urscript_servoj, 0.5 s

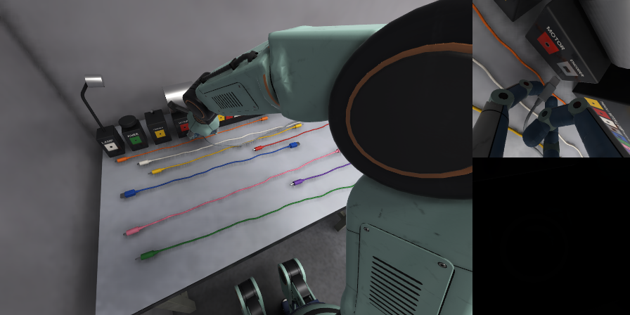R joints -15 6 102 -28 26 102, 593 110 57, 59 0 -81, 32 -92 24, 18, tips 0 -21 147, -18 -10 95, -8 5 145. Torso joints 45. Base. Camera 89 181 466, 62 -24 -75, -37 -93 0
servoj([-0.2682, 0.1051, 1.7720, -0.4839, 0.4567, 1.7753])
rq_move(222)
set_thumb([0.000, -0.021, 0.147])
set_index([-0.018, -0.010, 0.095])
set_middle([-0.008, 0.005, 0.145])
set_torso([0.045])
set_base([0.000, 0.000, 0.0000])

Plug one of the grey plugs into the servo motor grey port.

servoj([-0.2326, 0.1097, 1.7560, -0.3173, 0.4519, 1.6516])
rq_move(249)
set_thumb([0.000, -0.018, 0.146])
set_middle([-0.006, 0.001, 0.143])
